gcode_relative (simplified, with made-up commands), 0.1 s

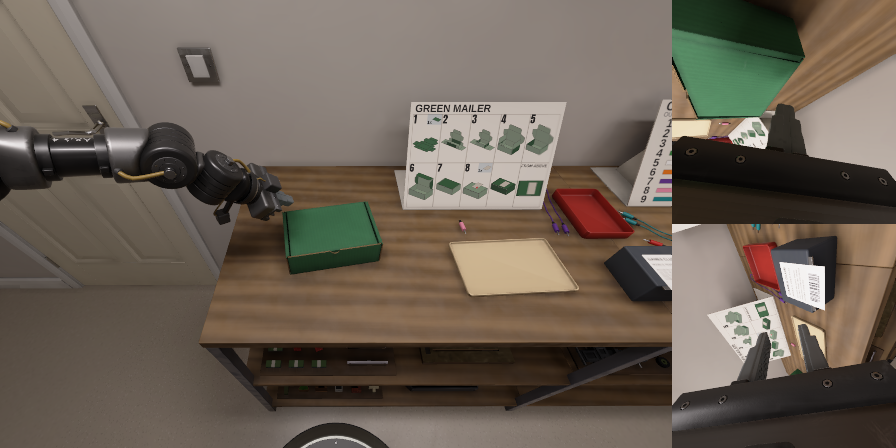R 366 -760 194, 80 24 -55, -57 0 -82, 35. L 625 119 150, 49 -46 -74, 86 40 33, 0. Base. Head 0 49. Camera 127 0 629, 66 0 -75, 0 -100 0

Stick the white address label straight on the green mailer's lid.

T1 G91 G1 X-1.4 Y-0.2 Z-4.3 A0.0 B-0.2 C0.1 S35.0
T2 G91 G1 X0.0 Y0.0 Z0.0 A0.0 B0.0 C0.0 S0.2
